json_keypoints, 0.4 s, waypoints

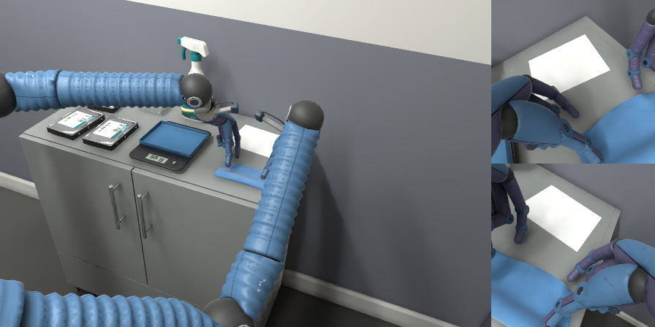R 808 -508 827, -22 34 -91, 97 0 -24, 34, tips 15 6 144, 15 76 142, 6 35 80, -9 32 70. L 820 -395 826, -23 -34 -91, -97 1 24, 35, tips 16 -5 144, 15 -77 142, 6 -34 75, -9 -32 70. Camera -50 -733 1502, 76 26 -60, 36 -93 5
{"right": {"points": [835.0, -548.3, 936.9, 781.8, -507.8, 833.7, 834.6, -507.7, 820.8], "thumb": [15.3, 6.1, 143.8], "index": [15.0, 76.5, 142.0], "middle": [6.0, 34.5, 79.7], "ring": [-8.6, 31.5, 70.0]}, "left": {"points": [846.6, -354.0, 935.6, 792.8, -394.5, 832.5, 846.4, -394.8, 819.4], "thumb": [15.8, -5.1, 143.9], "index": [14.8, -76.5, 141.9], "middle": [6.4, -33.9, 75.3], "ring": [-8.6, -32.1, 69.6]}}

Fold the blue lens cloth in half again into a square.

{"right": {"points": [828.5, -549.2, 943.3, 783.7, -508.1, 836.2, 839.3, -508.4, 827.5], "thumb": [14.3, 5.0, 143.5], "index": [15.1, 78.0, 141.8], "middle": [6.2, 34.7, 80.2], "ring": [-8.7, 31.8, 70.4]}, "left": {"points": [841.1, -353.6, 941.8, 795.4, -394.3, 834.8, 850.7, -394.7, 826.0], "thumb": [15.0, -4.2, 143.7], "index": [14.9, -77.6, 141.7], "middle": [6.4, -34.0, 78.8], "ring": [-8.7, -31.1, 70.1]}}
